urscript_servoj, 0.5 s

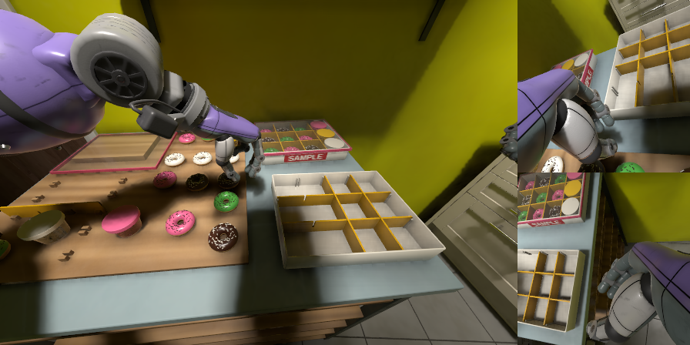R joints 138 84 -70 75 -62 111 -148, 411 -440 181, -41 68 -61, 81 -3 -59, 39, tips 15 20 124, 21 74 125, 4 74 125, -12 75 122. L joints 137 43 -82 119 91 -61 19, 478 7 101, 2 -5 -100, -49 87 -5, 16, tips 14 -31 124, 24 -62 125, 6 -62 125, -10 -40 66. Torso joints 230. Base. Camera 222 -6 319, 76 -5 -65, -7 -100 0
servoj([2.4084, 1.4712, -1.2222, 1.3006, -1.0834, 1.9403, -2.5902]) # right
rq_move(151) # right
set_thumb([0.015, 0.020, 0.124]) # right
set_index([0.021, 0.074, 0.125]) # right
set_middle([0.004, 0.074, 0.125]) # right
set_ring([-0.012, 0.075, 0.122]) # right
servoj([2.3888, 0.7530, -1.4330, 2.0724, 1.5875, -1.0559, 0.3281]) # left
rq_move(213) # left
set_thumb([0.014, -0.031, 0.124]) # left
set_index([0.024, -0.062, 0.125]) # left
set_middle([0.006, -0.062, 0.125]) # left
set_ring([-0.010, -0.040, 0.066]) # left
set_torso([0.230])
set_base([0.000, 0.000, 0.0000])

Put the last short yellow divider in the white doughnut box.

servoj([2.4150, 1.4690, -1.2181, 1.2991, -1.0852, 1.9473, -2.5859]) # right
set_thumb([0.015, 0.020, 0.125]) # right
servoj([2.4355, 0.9925, -1.4451, 2.1486, 1.5530, -1.1314, 0.4434]) # left
set_thumb([0.015, -0.031, 0.124]) # left
set_index([0.024, -0.061, 0.125]) # left
set_torso([0.227])
